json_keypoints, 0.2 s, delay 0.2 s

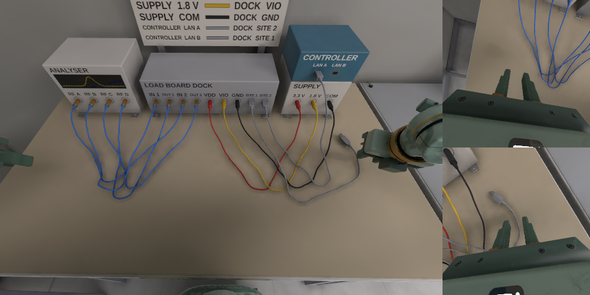R 435 -365 51, 42 -15 -90, -34 -94 0, 26. L 371 404 130, 40 1 -92, 1 -100 0, 26. Base. Head 0 54. Camera 154 0 467, 59 0 -80, 0 -100 0
{"right": {"points": [385.0, -347.0, 158.6, 442.8, -343.4, 51.0, 427.2, -387.0, 51.1]}, "left": {"points": [323.2, 402.9, 240.1, 371.3, 380.7, 130.0, 371.0, 426.4, 130.2]}, "base": [0.0, 0.0, 0.000], "head": [0.000, 0.934]}

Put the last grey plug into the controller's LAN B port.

{"right": {"points": [441.0, -367.4, 165.4, 494.2, -362.0, 55.5, 478.7, -405.5, 55.6]}, "left": {"points": [323.5, 402.9, 240.1, 371.5, 380.7, 130.0, 371.2, 426.4, 130.1]}, "base": [0.2, 0.0, 0.000], "head": [0.000, 0.932]}
